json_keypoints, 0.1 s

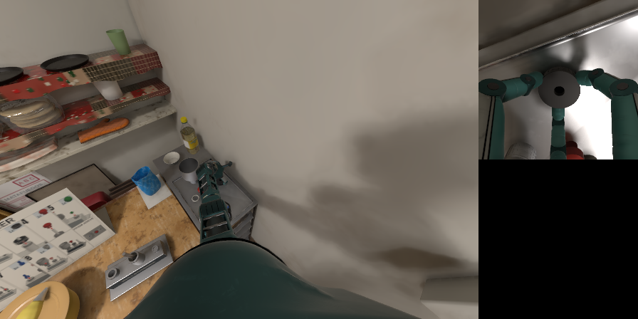R 636 8 864, 8 -16 -98, -94 31 -12, 47, tips 0 -31 152, 29 17 152, -27 16 152. Base. Head -10 50. Camera 105 -14 1686, 63 -11 -77, -18 -98 0
{"arm": {"points": [627.0, 26.3, 982.4, 667.6, -2.9, 868.3, 604.7, 17.9, 860.1], "thumb": [0.0, -30.5, 152.1], "index": [28.8, 16.6, 152.1], "middle": [-27.1, 15.6, 151.9]}, "base": [0.0, 0.0, 0.000], "head": [-0.180, 0.880]}

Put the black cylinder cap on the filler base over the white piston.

{"arm": {"points": [626.9, 26.3, 995.5, 660.6, -0.6, 880.5, 611.7, 15.6, 874.1], "thumb": [0.0, -14.2, 145.9], "index": [7.8, 5.2, 143.6], "middle": [-7.2, 4.3, 143.3]}}
